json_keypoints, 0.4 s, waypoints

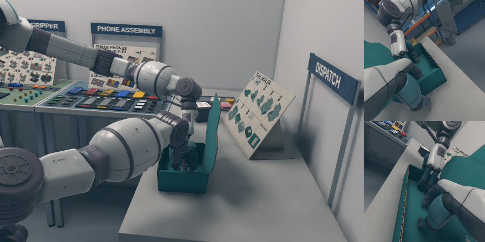R 744 6 876, 7 3 -100, 44 90 6, 36, tips 22 30 153, 30 86 154, 6 86 154. L 748 153 875, 6 0 -100, 5 100 0, 34, tips 21 -30 153, 30 -85 154, 6 -85 154. Base. Camera 706 -994 1447, 2 93 -36, 100 -1 4
{"right": {"points": [735.5, 1.5, 995.2, 731.8, -19.5, 873.9, 756.2, 30.5, 877.3], "thumb": [22.0, 29.9, 153.4], "index": [30.0, 85.8, 154.3], "middle": [5.6, 86.3, 154.3]}, "left": {"points": [741.1, 152.7, 995.0, 749.3, 179.6, 875.2, 746.4, 125.4, 875.1], "thumb": [21.4, -30.3, 152.8], "index": [29.9, -85.4, 154.4], "middle": [5.6, -84.7, 154.2]}, "base": [0.0, 0.0, 0.000]}

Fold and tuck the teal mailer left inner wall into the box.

{"right": {"points": [734.2, 1.3, 983.6, 730.8, -17.3, 862.0, 754.8, 31.5, 866.1], "thumb": [25.5, 30.8, 153.3], "middle": [5.7, 86.8, 154.3]}, "left": {"points": [741.9, 151.9, 996.6, 749.9, 179.7, 876.8, 746.9, 123.7, 876.8], "thumb": [21.5, -29.7, 153.3], "index": [29.9, -85.9, 154.7], "middle": [5.6, -86.2, 153.9]}, "base": [-0.1, 0.1, 0.000]}
